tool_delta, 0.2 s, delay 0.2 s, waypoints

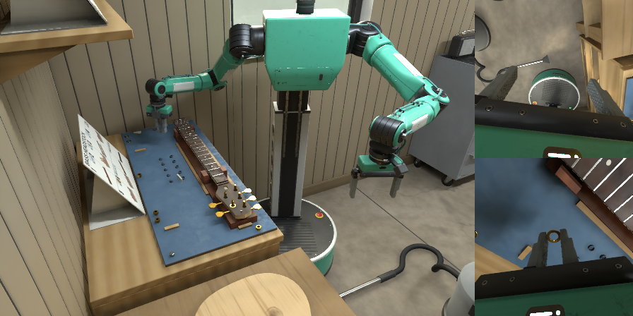R -371 734 1460, 0 100 0, 96 0 -26, 20. L 391 636 820, 0 100 0, -100 0 0, 110. Base. Camera 833, -1 52 85, 100 2 0

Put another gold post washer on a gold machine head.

R466513474500500500480 L500500500500500500500 B500500500
